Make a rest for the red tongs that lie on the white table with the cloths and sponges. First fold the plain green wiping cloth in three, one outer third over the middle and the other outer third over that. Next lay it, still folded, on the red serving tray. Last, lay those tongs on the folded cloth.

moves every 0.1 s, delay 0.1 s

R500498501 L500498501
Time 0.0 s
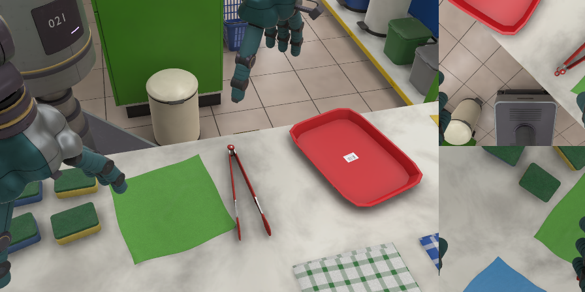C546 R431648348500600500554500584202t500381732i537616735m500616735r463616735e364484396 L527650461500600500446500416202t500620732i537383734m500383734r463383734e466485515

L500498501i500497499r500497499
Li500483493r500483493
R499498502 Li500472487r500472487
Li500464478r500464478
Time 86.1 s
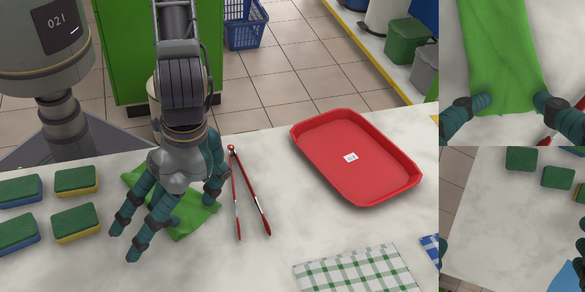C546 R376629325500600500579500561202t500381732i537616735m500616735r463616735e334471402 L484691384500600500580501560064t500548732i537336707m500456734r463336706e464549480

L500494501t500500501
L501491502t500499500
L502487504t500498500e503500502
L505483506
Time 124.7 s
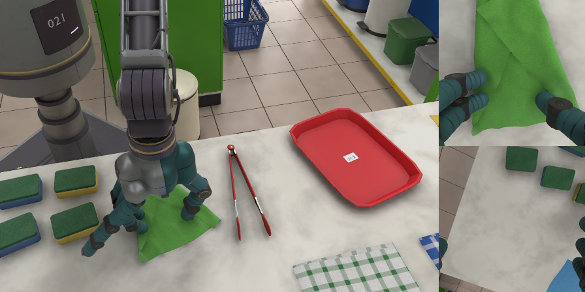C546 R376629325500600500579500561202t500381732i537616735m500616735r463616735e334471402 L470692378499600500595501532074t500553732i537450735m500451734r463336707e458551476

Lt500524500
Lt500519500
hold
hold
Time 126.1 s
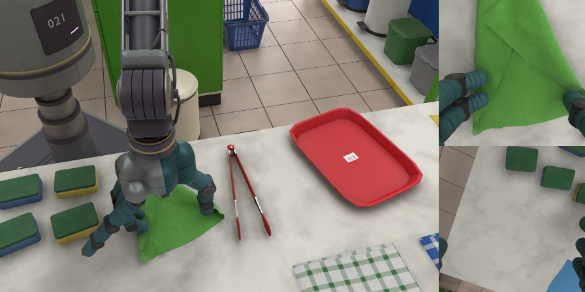C546 R376629325500600500579500561202t500381732i537616735m500616735r463616735e334471402 L470692378499600500595501532119t500598732i537450735m500451734r463336707e458551476

hold
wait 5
L499498502
L499497501
L499495501
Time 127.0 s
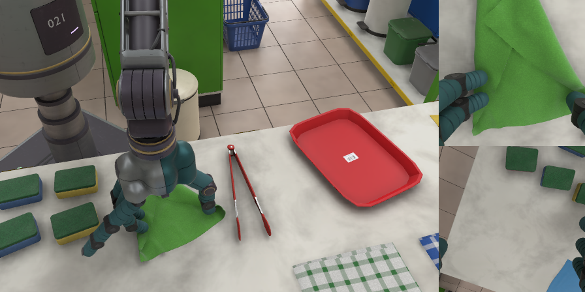C546 R376629325500600500579500561202t500381732i537616735m500616735r463616735e334471402 L470692378499600500595501532123t500602732i537450735m500451734r463336707e458551476

L499493501
L499490501
L498486500
L498481500
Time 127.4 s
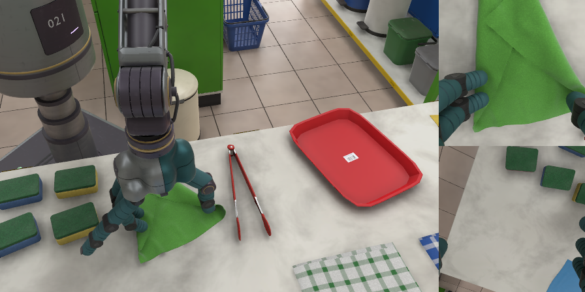C546 R376629325500600500579500561202t500381732i537616735m500616735r463616735e334471402 L470690378499600500595501532123t500602732i537450735m500451734r463336707e458549476

L497479499
L498485500
hold
L500498502
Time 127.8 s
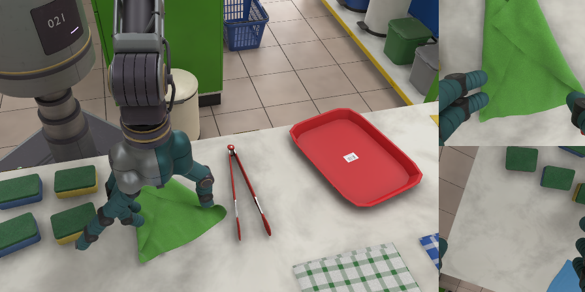C546 R376629325500600500579500561202t500381732i537616735m500616735r463616735e334471402 L469684377499600499595501532123t500602732i537450735m500451734r463336707e458544477

hold
hold
L499495498500499500500t500481500i500435499m500504500
L498493494500498500500t500475500i500385472m500509500
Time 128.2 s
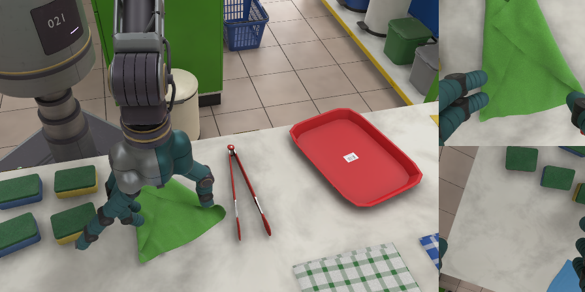C546 R376629325500600500579500561202t500381732i537616735m500616735r463616735e334471402 L469684377499600500595501532123t500602732i537450735m500451734r463336707e458545477

L497493492500497500500t500475500m500512500
L498494493500497500500t500481500m500512500
L498495493500497499500t500486500m500512500
L498495492499497499500t500492500m500505500
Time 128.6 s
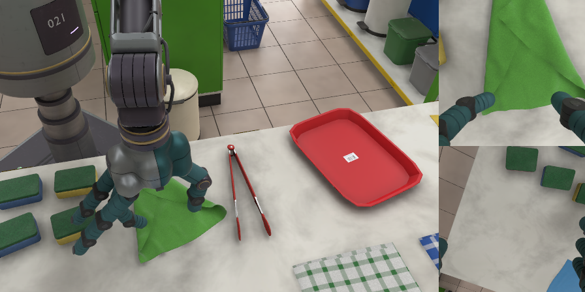C546 R376629325500600500579500561202t500381732i537616735m500616735r463616735e334471402 L469682374499600500593501536084t500575732i537339710m500463734r463336707e456546475

L496495492m500505500
L496496492499498500500t500493500m500504500
L495497492500498500500t500488500
L495499493500498500500t500488500
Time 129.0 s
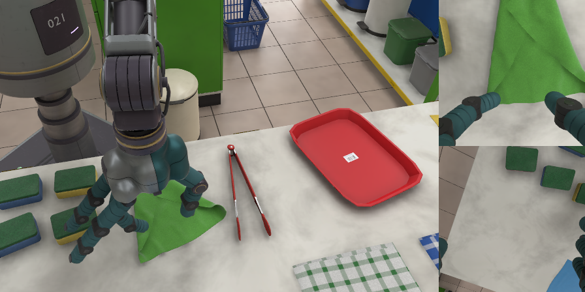C546 R376629325500600500579500561202t500381732i537616735m500616735r463616735e334471402 L467681370499600500592501539068t500567732i537338709m500470734r463336707e453548472

L494499493t500488500
L494499493499499499500t500488500
L494500493499498499500t500488500
L495499493t500488500
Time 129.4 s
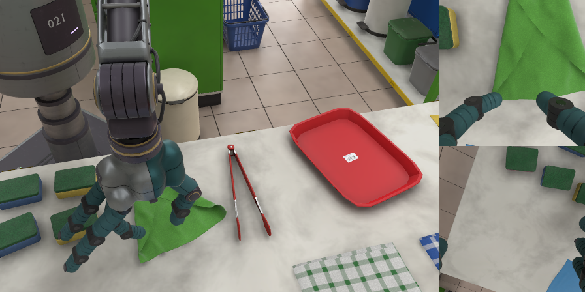C546 R376629325500600500579500561202t500381732i537616735m500616735r463616735e334471402 L465681366499600500591501541052t500552732i537338709m500472734r463336707e448552470

L495499493500499500500t500488500
L494499493500499500500t500488500
L494500493499498500500t500499500m500501500
L494500493t500495498i500501500m500510497r500504504
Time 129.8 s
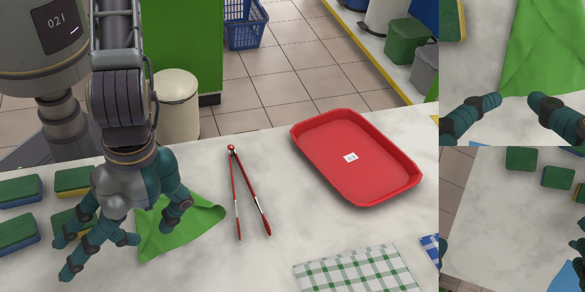C546 R376629325500600500579500561202t500381732i537616735m500616735r463616735e334471402 L464681363498600500590501543037t500538732i537338709m500472734r463336707e443557467

L494499493t500497500i500498498m500500501r500499500
L494499494499499500500t500496500m500497501r500499499
L495499498t500497501
L498499501499499499500t500498500i500496496m500503499r500500499
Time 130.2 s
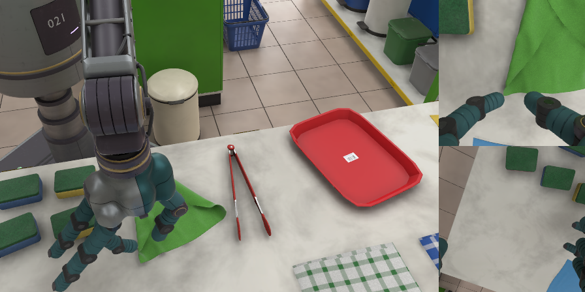C546 R376629325500600500579500561202t500381732i537616735m500616735r463616735e334471402 L462682359498600499590502544031t500534732i537340711m500474734r463336707e438562464

Lt500493498i500501501m500513496r500502501
L500497503t500498500i500495495m500499500r500496496
Lr500496497
L497502503499498500500i500494495r500491492
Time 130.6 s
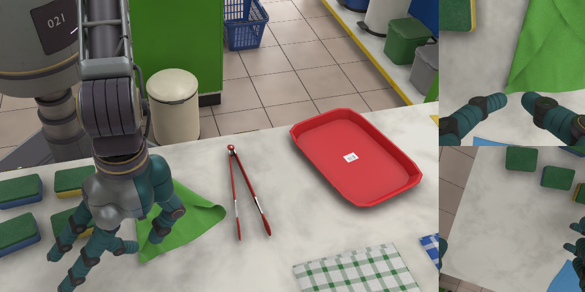C546 R376629325500600500579500561202t500381732i537616735m500616735r463616735e334471402 L461682358499600499589502545021t500529731i537341711m500480733r463345715e438562464

L495511502499493500500i500494495r500494494
L495517501498492500500i500497497r500496496
L496517501498495500500
L498512502i500498498
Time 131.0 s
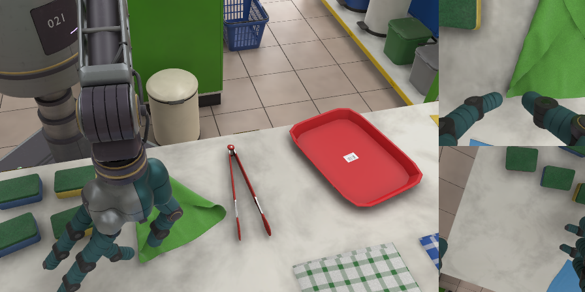C546 R376629325500600500579500561202t500381732i537616735m500616735r463616735e334471402 L460687358499600498586502552029t500530732i537337707m500473734r463337708e437564464

L499508503
L500505503
hold
L499499503
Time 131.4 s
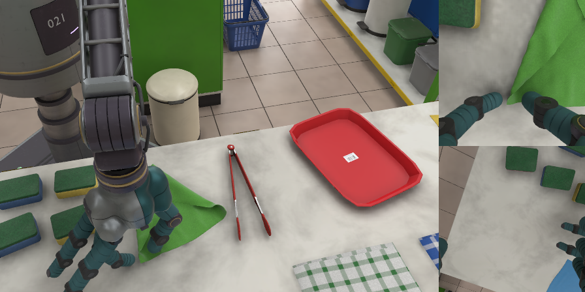C546 R376629325500600500579500561202t500381732i537616735m500616735r463616735e334471402 L460692358499600497585503553029t500530732i537338709m500473734r463336707e436568464

L499499503499500500500
hold
L499499503499500500500
hold
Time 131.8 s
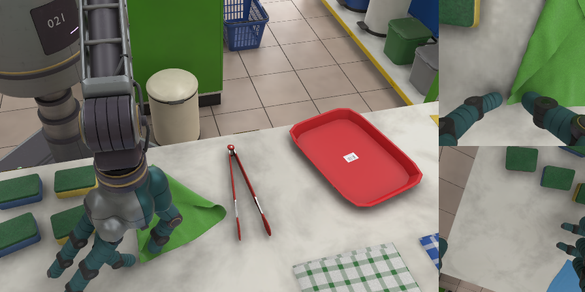C546 R376629325500600500579500561202t500381732i537616735m500616735r463616735e334471402 L460692358499600496585503553029t500530732i537338709m500473734r463336707e437567464

Lt500501501
Lt500498500i500498498m500502500
Lt500496500m500505500
Lt500495500
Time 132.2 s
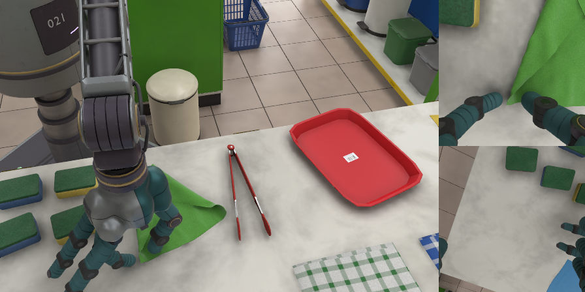C546 R376629325500600500579500561202t500381732i537616735m500616735r463616735e334471402 L460692358500600496585502553027t500529732i537338709m500474734r463336707e437566465

Lm500505500
Lt500496500m500505500
Lt500496500m500505500
Lt500496500m500505500
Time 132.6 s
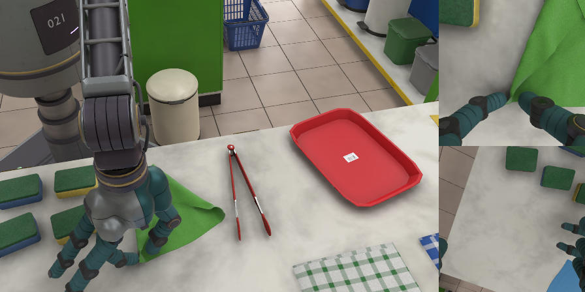C546 R376629325500600500579500561202t500381732i537616735m500616735r463616735e334471402 L460692358499600496585502553016t500524731i537339710m500480734r463336707e437566465

Lt500496500m500505500
Lt500496500m500505500
Lm500505500
Lt500497501m500505500
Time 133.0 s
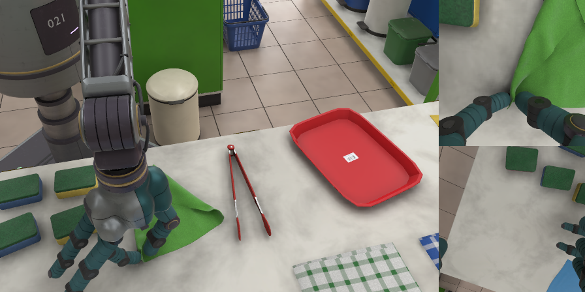C546 R376629325500600500579500561202t500381732i537616735m500616735r463616735e334471402 L460692358499600496585503553005t500519731i537339710m500486735r463336707e437566465

Lt500497501m500505500
Lt500496501m500505500
Lt500495500m500506500
Lt500495498i500497497m500508497
